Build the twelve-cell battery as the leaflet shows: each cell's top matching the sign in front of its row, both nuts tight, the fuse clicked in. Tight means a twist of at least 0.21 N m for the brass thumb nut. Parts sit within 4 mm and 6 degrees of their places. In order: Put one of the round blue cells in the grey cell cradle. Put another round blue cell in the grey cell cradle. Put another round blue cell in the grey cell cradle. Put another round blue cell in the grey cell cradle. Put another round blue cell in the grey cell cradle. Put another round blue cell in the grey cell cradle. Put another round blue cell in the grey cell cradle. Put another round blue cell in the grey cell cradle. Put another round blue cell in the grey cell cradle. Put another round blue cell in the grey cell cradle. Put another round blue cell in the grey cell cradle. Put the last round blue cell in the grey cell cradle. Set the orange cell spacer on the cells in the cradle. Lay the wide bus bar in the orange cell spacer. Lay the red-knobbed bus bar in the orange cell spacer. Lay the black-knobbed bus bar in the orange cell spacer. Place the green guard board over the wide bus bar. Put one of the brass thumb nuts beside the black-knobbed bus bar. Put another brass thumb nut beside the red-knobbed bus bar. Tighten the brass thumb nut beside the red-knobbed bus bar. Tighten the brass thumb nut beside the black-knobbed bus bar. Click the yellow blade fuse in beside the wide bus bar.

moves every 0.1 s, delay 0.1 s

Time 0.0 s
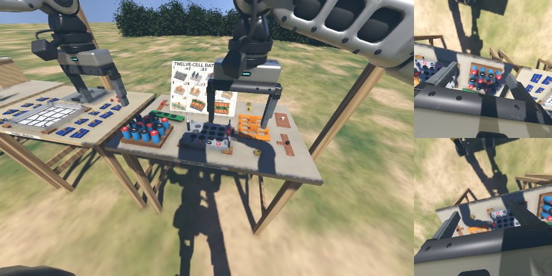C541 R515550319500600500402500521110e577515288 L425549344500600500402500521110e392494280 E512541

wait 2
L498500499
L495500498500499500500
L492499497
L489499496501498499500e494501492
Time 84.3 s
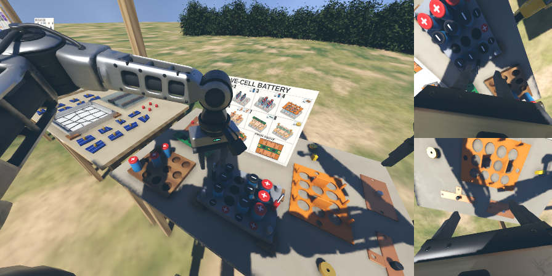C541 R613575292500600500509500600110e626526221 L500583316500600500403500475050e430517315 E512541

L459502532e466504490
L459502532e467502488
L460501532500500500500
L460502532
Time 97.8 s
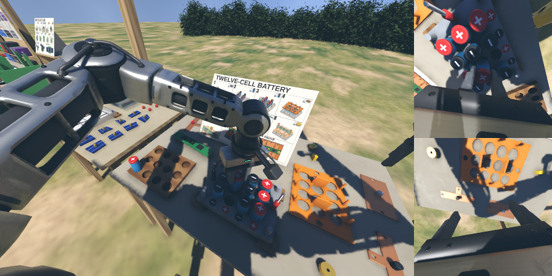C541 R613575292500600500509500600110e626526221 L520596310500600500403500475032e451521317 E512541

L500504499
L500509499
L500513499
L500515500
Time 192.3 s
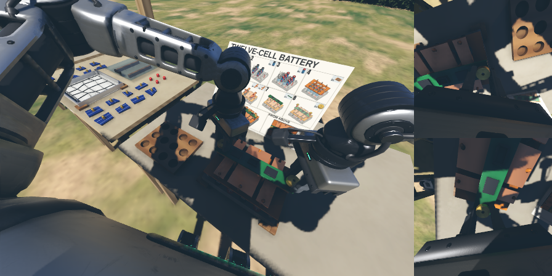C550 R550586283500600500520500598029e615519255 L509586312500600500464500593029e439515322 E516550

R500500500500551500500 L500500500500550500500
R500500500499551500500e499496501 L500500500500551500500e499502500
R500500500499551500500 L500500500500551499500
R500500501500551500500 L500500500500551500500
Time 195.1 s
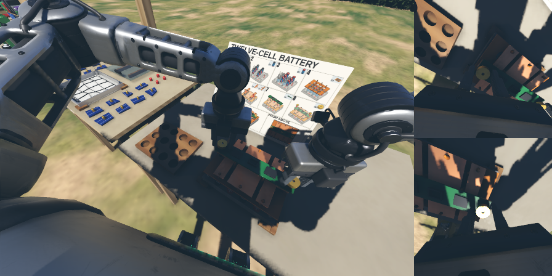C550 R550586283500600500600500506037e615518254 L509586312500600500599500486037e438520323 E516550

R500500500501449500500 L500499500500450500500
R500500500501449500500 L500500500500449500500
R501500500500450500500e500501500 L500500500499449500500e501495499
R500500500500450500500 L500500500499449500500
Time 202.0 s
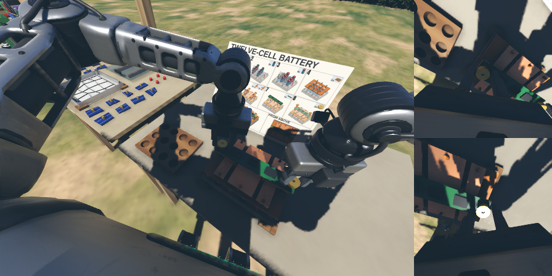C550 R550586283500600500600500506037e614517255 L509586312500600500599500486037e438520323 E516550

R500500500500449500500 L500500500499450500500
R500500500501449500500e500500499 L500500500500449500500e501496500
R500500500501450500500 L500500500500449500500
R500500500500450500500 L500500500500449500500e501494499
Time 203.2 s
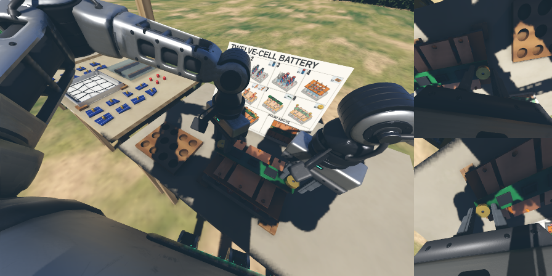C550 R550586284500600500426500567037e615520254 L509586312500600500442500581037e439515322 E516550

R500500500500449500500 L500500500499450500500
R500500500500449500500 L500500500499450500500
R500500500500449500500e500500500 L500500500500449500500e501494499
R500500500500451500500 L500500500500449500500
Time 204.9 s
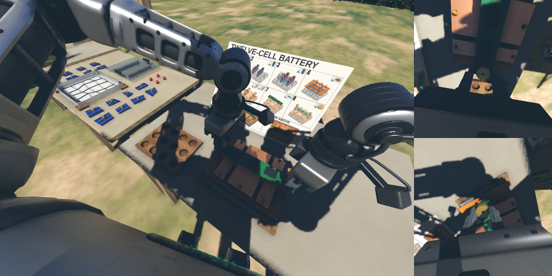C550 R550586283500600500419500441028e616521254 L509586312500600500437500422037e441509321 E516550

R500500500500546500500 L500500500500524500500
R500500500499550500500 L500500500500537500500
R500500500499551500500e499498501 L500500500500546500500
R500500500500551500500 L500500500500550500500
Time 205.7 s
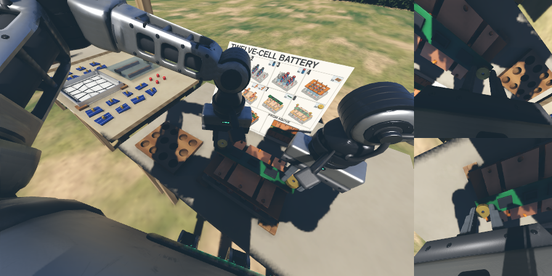C550 R550586283500600500431500572027e615520255 L509586312500600500403500523029e440512322 E516550

R500500500500550500500 L500500500500551500500
R500500500500550501500 L500500500500550500500e498503501
R500500500500551501500 L500500500500550500500
R500500500500551500500e499496500 L500499500500551500500
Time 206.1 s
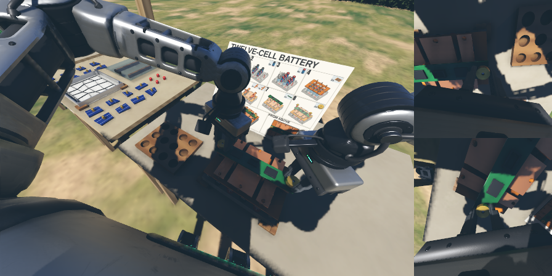C550 R550586283500600500501500600027e615519254 L509586312500600500447500585029e439515322 E516550

R500500500500551500500 L500499500500551500500
R500500500500551500500 L500499500500551500500e498504501
R500499500500551500500 L500499500500551499500
R500499500500551500500 L500499500500551499500e499502500
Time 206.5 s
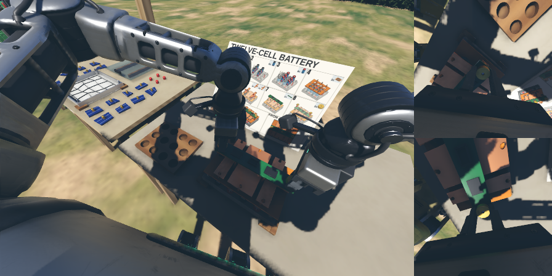C550 R550586283500600500571500570027e615518254 L509586312500600500522500598029e439517323 E516550

R500499500500551500500e499496500 L500499500500551500500
R500499500500551501500 L500499500501551500500
R500499500500551501500 L500499500501550500500
R500499500500551500500e501497499 L500499500500550500500
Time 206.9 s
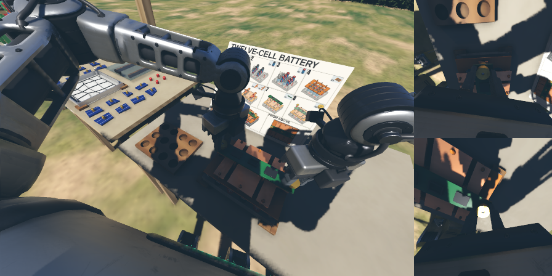C550 R550586283500600500600500500027e615517254 L509586312500600500584500554029e438519323 E516550

R500499500500550500500 L500499500500551500500e500500500
R500499500500550501500 L500499500500551500500
R500499500500551501500 L500499500500551500500
R500499500500551500500e499496500 L500499500500551499500
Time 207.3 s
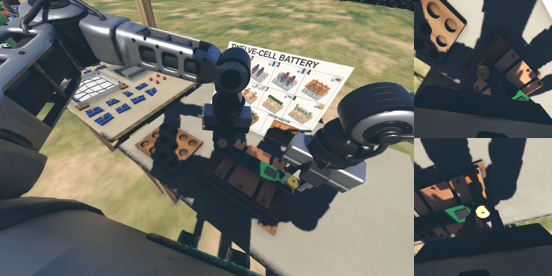C550 R550586283500600500571500430027e614516254 L509586312500600500598500479029e438520323 E516550

R500499500500549500500 L500499500500551499500
R500499500500541500500 L500499500501551499500e498500500
R500499500500531500515 L500499500500549500500
R500499500500517500510 L500499500500541500500
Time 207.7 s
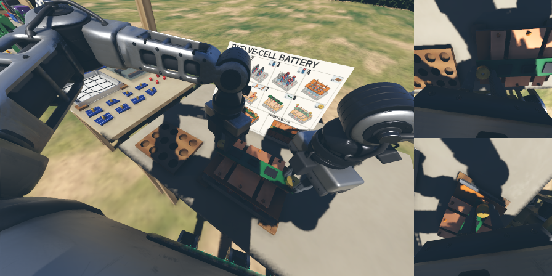C550 R550586283500600500508500400027e614515255 L509586312500600500555500416029e438522323 E516550

R500499500500504500500 L500499500500530500514
R500500500500489500500 L500499500500517500508
R500500500500475500500 L500500500500504500500
R500501500500463500500e501499499 L500501500500489500500
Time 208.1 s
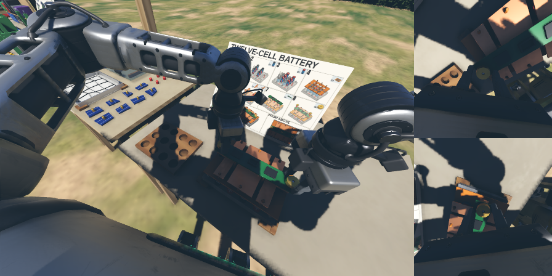C550 R550586284500600500495500400037e614516255 L509586312500600500512500401042e438523323 E516550

R500501500500454500500 L500500500500476500500e501495499
R500500499500450500500 L499500500500463500500
R500499500500449500500 L500500499500453500500
R500500500500449500500e500501501 L500500499500450500500
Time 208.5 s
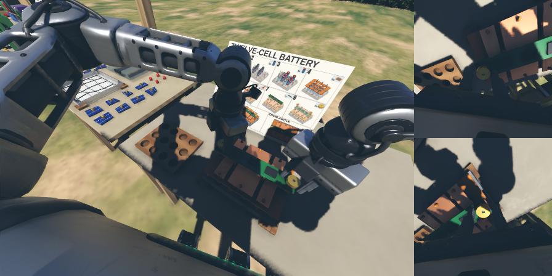C550 R550586284500600500561500421037e614516254 L509585312500600500543500410037e438521323 E516550

R500500500500449500500 L500500500500450500500
R500500500500449500500 L500500500500449500500
R500500500500450500500 L500500500500449500500e501495499
R500500500500450500500e500500500 L500500500500449500500
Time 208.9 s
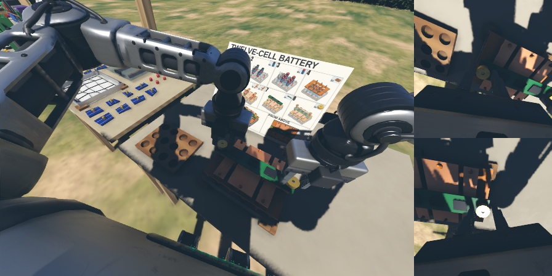C550 R550586283500600500597500477037e615517255 L509586312500600500590500457037e438522323 E516550

R500500500500449500500 L500500500499449500500
R500500500501449500500 L500500500499449500500
R500500500500449500500 L500500500500449500500
R500500500500449500500e500500500 L500500500500450500500e501495499
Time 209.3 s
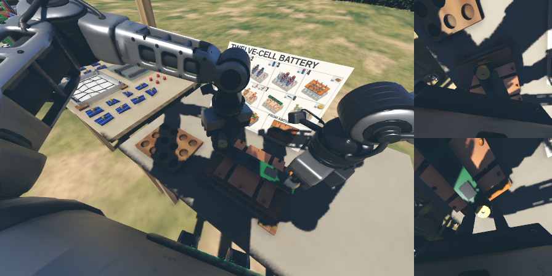C550 R550586283500600500580500560037e615518254 L509586312500600500591500542037e438520323 E516550

R500500500500450500500 L500500500500450500500
R500500500500450500500 L500499500500449500500
R500500500500449500500e501501499 L500500500500449500500e501496500
R500500500500449500500 L500500500500449500500
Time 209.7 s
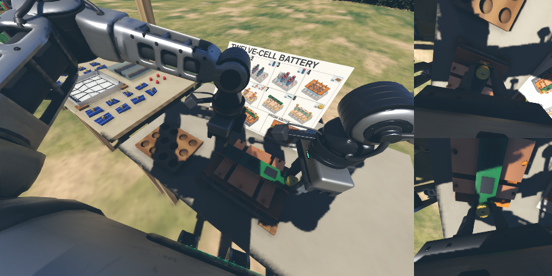C550 R550586283500600500515500599037e615519255 L509586312500600500535500594037e439518323 E516550

R500500500500449500500 L500500500499449500500e501495499
R500500500500449500500 L500500500499450500500
R500500500500450500500e500500500 L500500500500450500500
R500500500500450500500 L500500500500449500500
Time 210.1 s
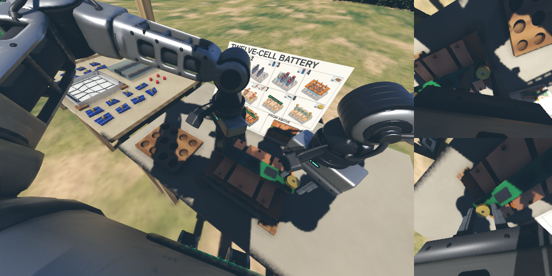C550 R550586283500600500441500581037e615520255 L509586312500600500459500591037e439516322 E516550

R500500500500449500500 L500500500500449500500e502492498
R500500500500449500500 L500500500500449500500
R500500500500449500500e499500501 L500499500500449500500
R500500500500449500500 L500500500499450500500
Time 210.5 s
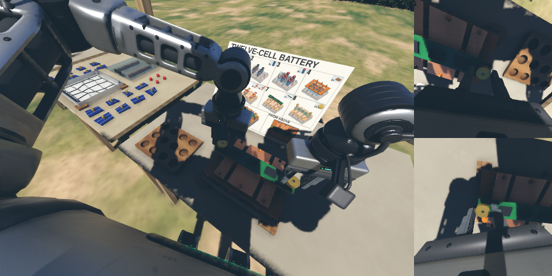C550 R550586283500600500401500516037e615520254 L509586312500600500407500536037e440513322 E516550

R500500500500451500500 L500500500499450500500
R500500500500459500500 L500500500500449500500e502493498
R500500500500470500480 L500500500500451500500
R500500500500484500500 L500500500500459500500
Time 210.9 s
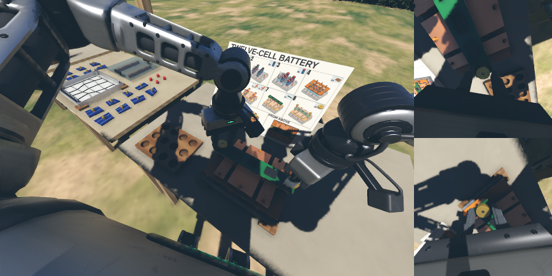C550 R550586283500600500415500447037e615521254 L509586312500600500408500460037e440511321 E516550

L500500500500469500500
L500500500500483500500
hold
hold
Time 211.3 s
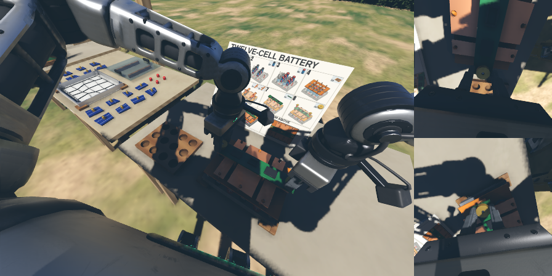C550 R550586283500600500424500435028e615522255 L509586312500600500436500423037e441510321 E516550

hold
hold
R500500500500512500500e501497499 L500500500500500500480
R500500500500526500500 L500500500500502500500
R500500500500538500500 L500500500500512500500e501497499
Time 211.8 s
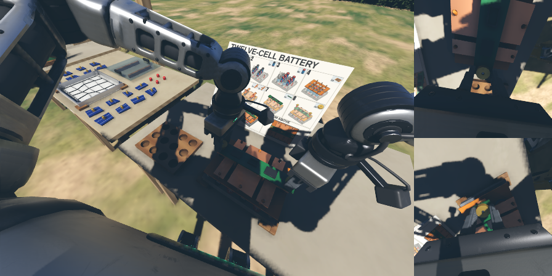C550 R550586283500600500422500437028e615521255 L509586312500600500437500422035e441510321 E516550

R500500500500548500500 L500500500500524500500
R500500500500552500500e499496500 L500500500500536500500
R500500500500552500500 L500500500500545500500
R500500500500553500500 L500500500500549500500
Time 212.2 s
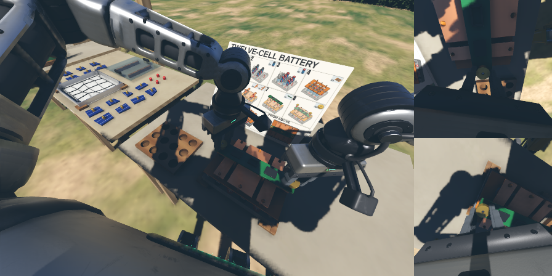C550 R550586283500600500400500506028e615520254 L509586312500600500414500448029e440510321 E516550

R500500500500553500500 L500500500500550500500
R500500500500552500500e500497500 L500500500500550499500e498504501
R500500500500553500500 L500500500500550499500
R500500500500553500500 L500500500500550500500
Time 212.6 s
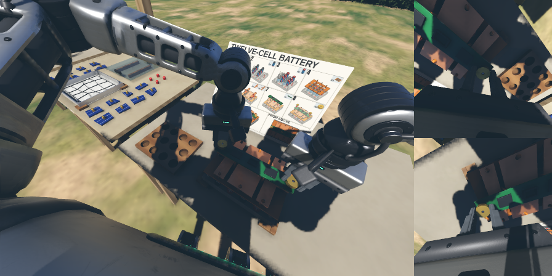C550 R550586283500600500428500569028e615520254 L509586312500600500401500512029e440513322 E516550

R500500500500552500500e501498499 L500500500500550500500
R500500500500553500500 L500500500500549500500e500502500
R500500500500553500500 L500500500500549500500
R500499500500552500500e500497500 L500500500500550500500
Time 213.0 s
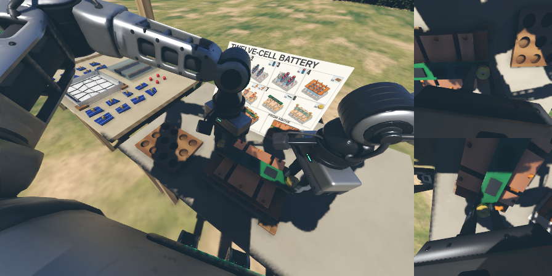C550 R550586283500600500510500599028e615519254 L509586312500600500444500583029e439515322 E516550

R500499500500552500500 L500499500500550499500
R500499500500553501500 L500499500500550499500
R500499500500552501500e500496499 L500499500501550500500e499503500
R500499500500543500500 L500499500501550500500
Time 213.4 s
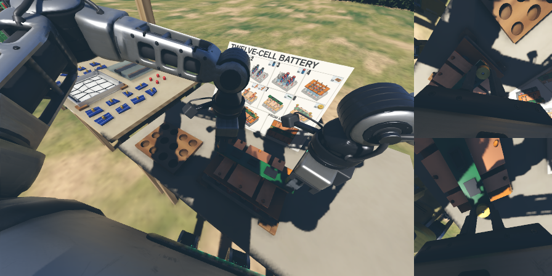C550 R550586283500600500579500562028e615519254 L509586312500600500517500598029e439518323 E516550

R500499500500533500500 L500499500500550500500
R500499500500529500500 L500499500500549500500e500501500
R500499500500528500500 L500499500500548500500
R500499500500528500500 L500499500500541500500
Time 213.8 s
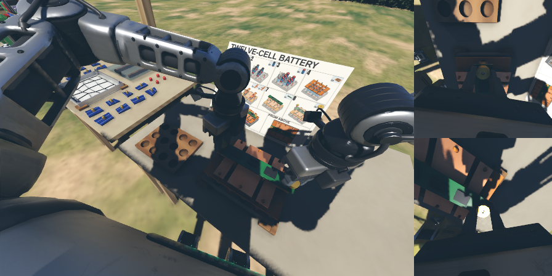C550 R550586283500600500600500510028e615518254 L509586312500600500580500559029e439519323 E516550

R500499500500529500500 L500499500500533500500
R500499500500529500500e499496500 L500499500500529500500
R500499500500527500500 L500499500500528499500
R500499500500523500500 L500499500500529499500e498500500
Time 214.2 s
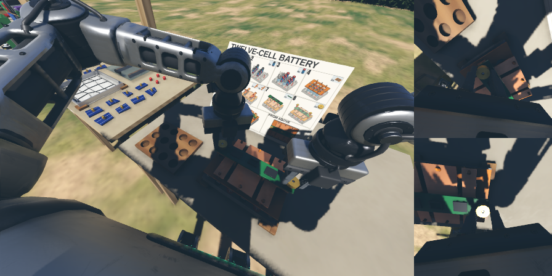C550 R550586283500600500594500466028e614517254 L509586312500600500600500509029e438521323 E516550

R500499500500517500500 L500499500501529500500
R500499500500509500500 L500499500501528500500
L500499500500527500500
L500499500500523500500
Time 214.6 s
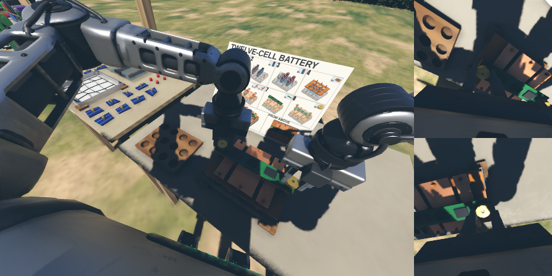C550 R550587283500600500582500443028e614517255 L509586312500600500594500466029e438521323 E516550

L500499500500518500500
L500500500500510500500
hold
hold
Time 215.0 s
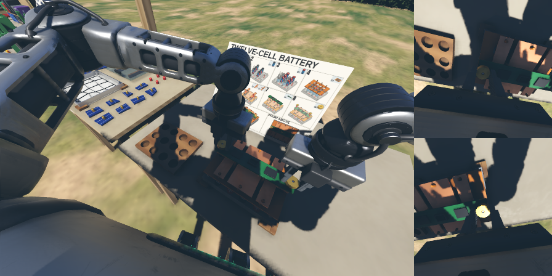C550 R550587283500600500582500443028e614517254 L509586312500600500581500442028e438522323 E516550

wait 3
R500498500
hold
hold
R500498500500500500514
hold
hold
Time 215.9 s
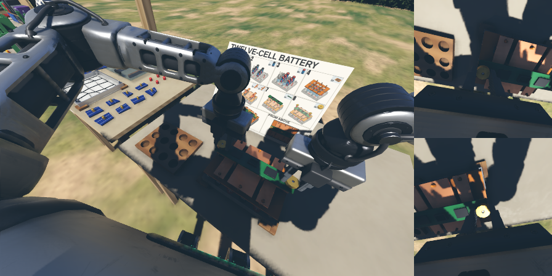C550 R550586283500600500582500443029e614517254 L509586312500600500581500442028e438522323 E516550

hold
L500500500500506500500e501496499
L500500500500516500500
L500500500500520500500
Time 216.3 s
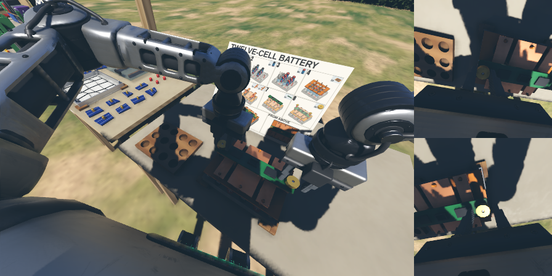C550 R550586283500600500582500443042e614517254 L509586312500600500581500441028e438522323 E516550

R500500500 L500500500500518500500
L500500500500512500500
hold
L499500500500502500500
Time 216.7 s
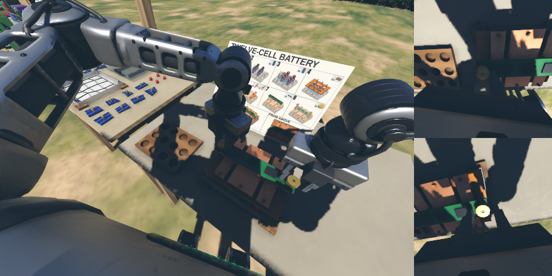C550 R550585283500600500582500443042e614516254 L509586312500600500563500422027e438521323 E516550

hold
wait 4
R500501500
hold
hold
